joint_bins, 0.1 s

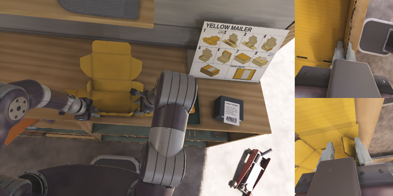R joints 6 44 14 106 53 30 34, 429 -140 35, -1 41 -91, -100 -1 1, 50. L joints -8 16 59 90 72 22 -150, 385 60 22, 8 -37 -92, -100 -2 -7, 7. Torso joints 746. Base. Camera 160 -134 844, 37 -6 -93, 5 -100 8

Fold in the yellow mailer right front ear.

122 129 128 125 131 128 132 142 128 128 128 128 128 128 128 0 128 128 128 128
